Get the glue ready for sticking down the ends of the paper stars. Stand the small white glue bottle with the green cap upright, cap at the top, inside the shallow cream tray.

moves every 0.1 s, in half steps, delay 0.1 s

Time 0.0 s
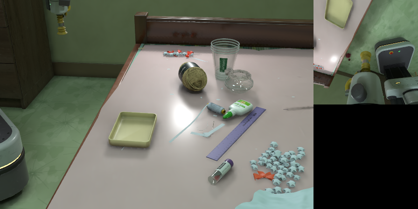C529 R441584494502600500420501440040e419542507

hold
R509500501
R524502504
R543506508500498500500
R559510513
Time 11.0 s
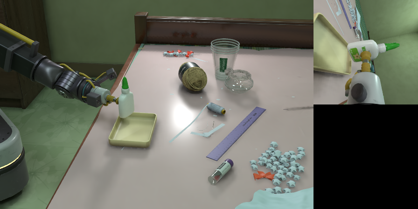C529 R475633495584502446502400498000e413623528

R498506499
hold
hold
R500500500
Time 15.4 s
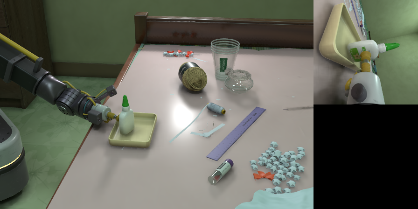C529 R474645495584502446501400499000e413634527

R500500500500500500530
hold
hold
hold
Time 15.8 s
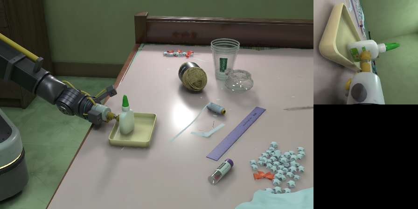C529 R474645495584502447502400499040e413634527

hold
hold
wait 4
R497500501
R493498503
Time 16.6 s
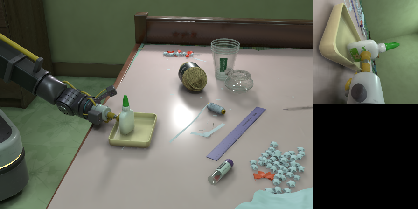C529 R474645495584502446501400499040e413634527

R491498506
R487496508
R483496510
R478492514
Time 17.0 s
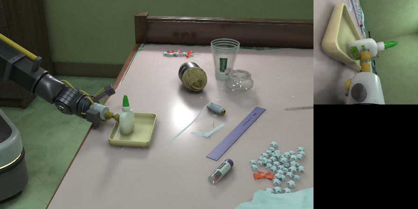C529 R473645496584502446502400499040e411634528

R473488518
R468480522
R465472522
R465466520
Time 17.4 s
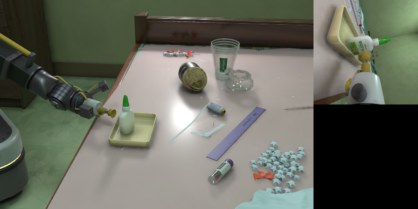C529 R467643500584502446502400499040e406631532

R468462519
R472460520
R476458518
R481458514
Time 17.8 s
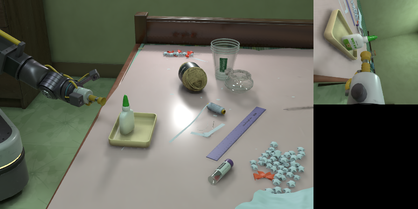C529 R461635504584502446502400499040e399624536

R486464510
R490472508
R492480504
R495486504
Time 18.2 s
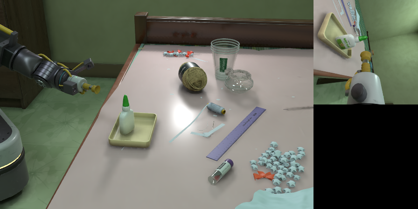C529 R457628506584502446502400499040e395618538

R497492501
hold
R500500500
hold
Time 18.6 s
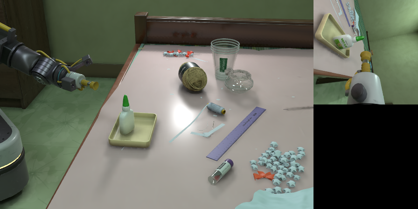C529 R457625507584502446502400499040e394616538

hold
hold
hold
hold
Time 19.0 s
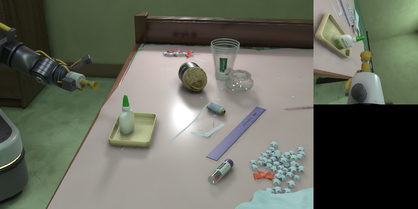C529 R457626507584502446501400499040e394616538

hold
hold
hold
hold
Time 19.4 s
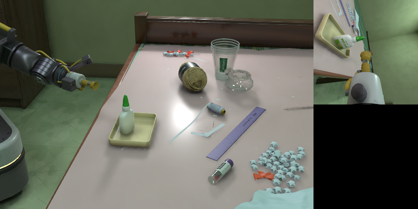C529 R457626507584502446501400499040e394616538

done
